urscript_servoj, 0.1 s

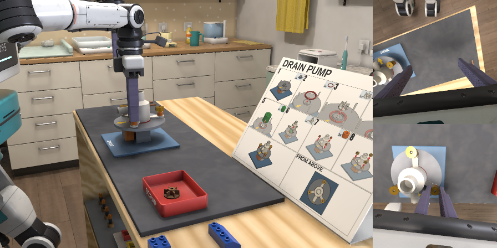R joints 114 21 -108 80 -66 86 41, 512 -102 114, 0 0 -100, 22 -98 0, 22. L joints 123 38 -98 95 -63 99 -112, 440 176 208, 0 0 -100, -17 99 0, 126. Torso joints 306. Camera 613 -1081 416, 4 95 -32, 100 -4 0
servoj([1.9886, 0.3658, -1.8801, 1.3881, -1.1574, 1.5063, 0.7232]) # right
rq_move(211) # right
servoj([2.1428, 0.6632, -1.7168, 1.6641, -1.1047, 1.7332, -1.9624]) # left
rq_move(4) # left
set_torso([0.306])

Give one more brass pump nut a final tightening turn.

servoj([1.9881, 0.3652, -1.8819, 1.3870, -1.1581, 1.5039, 0.7332]) # right
rq_move(189) # right
